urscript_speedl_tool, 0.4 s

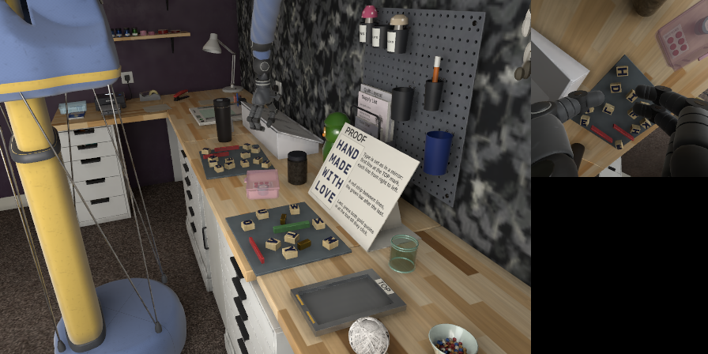R -26 540 1703, -1 100 -1, -58 -1 -82, 44, tips 0 -35 160, 15 32 160, -15 32 160. Base. Camera 1460, -2 41 91, 100 4 0

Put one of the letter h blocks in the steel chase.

speedl(in_tool([0.024, 0.001, 0.051, 0.00, 0.01, -0.29]), a=5)
rq_move(184)
set_thumb([0.000, 0.001, -0.008])
set_index([0.000, 0.000, 0.000])
set_middle([0.000, 0.000, 0.000])
set_base([0.000, 0.000, 0.000])
